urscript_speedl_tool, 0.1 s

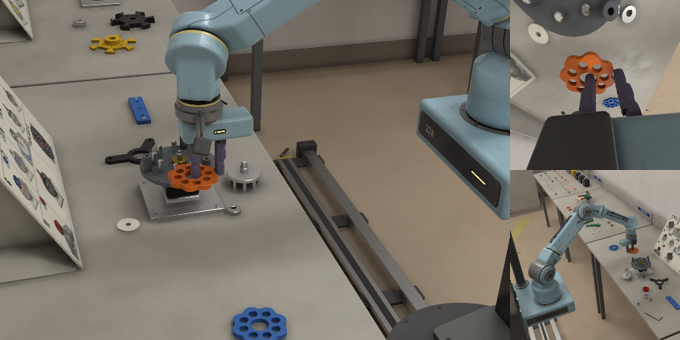R -68 629 1106, 0 100 0, 95 0 31, 25. Base. Camera 743, 1 49 87, 100 -2 0

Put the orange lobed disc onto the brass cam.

speedl(in_tool([0.157, 0.000, -0.046, 0.00, 0.00, 0.04]), a=5)
rq_move(187)
set_base([0.000, 0.000, 0.00])
